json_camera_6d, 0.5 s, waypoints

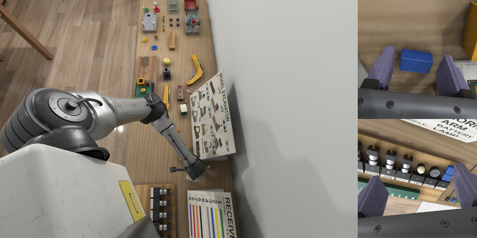R 30 555 564, -1 38 93, 50 80 -32, 94. L 71 281 860, 0 36 93, 22 -91 35, 61. Base. Head 61 69. Camera 936, 0 -36 -93
{"right": {"position": [0.030, 0.555, 0.564], "rotation": [0.863, -0.465, 0.196, 0.504, 0.801, -0.321], "gripper": 0.094}, "left": {"position": [0.071, 0.281, 0.860], "rotation": [-0.976, -0.202, 0.082, 0.218, -0.911, 0.350], "gripper": 0.061}, "base": [0.000, 0.000, 0.000], "head": [1.058, 1.202]}

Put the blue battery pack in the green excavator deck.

{"right": {"position": [0.030, 0.554, 0.563], "rotation": [0.863, -0.466, 0.195, 0.505, 0.802, -0.319], "gripper": 0.094}, "left": {"position": [0.075, 0.288, 0.873], "rotation": [-0.976, -0.202, 0.083, 0.218, -0.911, 0.350], "gripper": 0.061}, "base": [0.000, 0.000, 0.000], "head": [1.055, 1.201]}
